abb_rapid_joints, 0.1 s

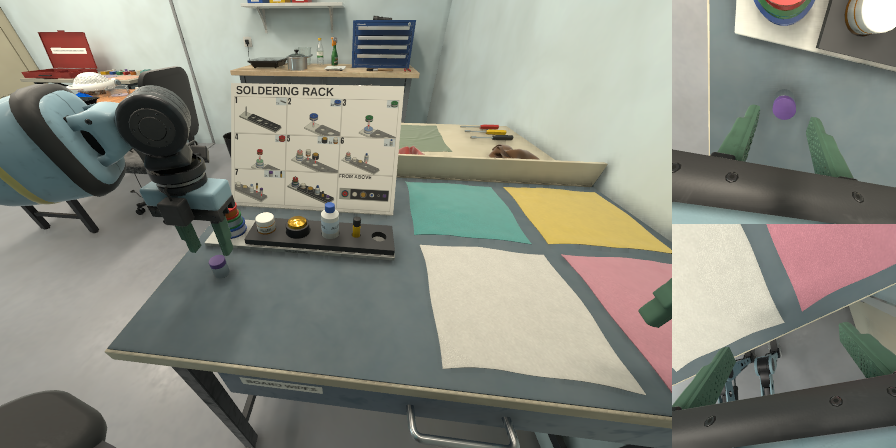R joints 125 53 -64 104 -84 115 -128, 505 -304 925, 0 0 -100, 0 -100 0, 110. L joints 139 68 -89 114 100 -99 61, 465 345 872, 0 0 -100, 22 -97 0, 50. Torso joints 254. Base. Head 20 38. Camera 241 30 1167, 74 27 -61, 34 -94 0
T_ROB_R: MoveAbsJ [125.4,53.4,-63.6,104.0,-83.9,115.0,-128.2], vmax, fine, tool0;
T_ROB_R: g_MoveTo 110.0;
T_ROB_L: MoveAbsJ [138.7,67.7,-88.8,114.5,99.8,-99.5,60.5], vmax, fine, tool0;
T_ROB_L: g_MoveTo 50.1;
Set_torso [253.8];
Set_base [0.0,0.0,0.0];
Set_head [20.1,37.8];

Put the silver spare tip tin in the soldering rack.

T_ROB_L: MoveAbsJ [138.0,67.9,-89.0,114.7,99.2,-98.8,60.5], vmax, fine, tool0;
T_ROB_L: g_MoveTo 53.1;
Set_head [20.1,37.9];
